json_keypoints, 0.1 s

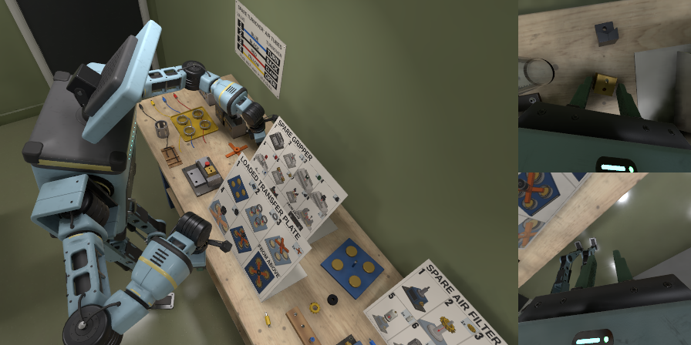R 325 -347 171, 0 0 -100, 0 -100 0, 31. L 598 244 32, 28 1 -96, 5 -100 0, 45. Base. Camera 399 -783 1170, 11 61 -79, 99 -10 6
{"right": {"points": [325.0, -347.1, 290.9, 325.0, -321.2, 170.9, 324.9, -372.3, 170.8]}, "left": {"points": [564.2, 243.0, 147.2, 600.2, 212.0, 32.3, 596.7, 276.8, 32.1]}, "base": [0.0, 0.0, 0.000]}

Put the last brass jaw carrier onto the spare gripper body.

{"right": {"points": [325.0, -347.0, 290.8, 325.0, -321.0, 170.9, 324.9, -372.2, 170.7]}, "left": {"points": [564.1, 243.4, 147.4, 599.8, 212.1, 32.5, 596.9, 276.9, 32.3]}}
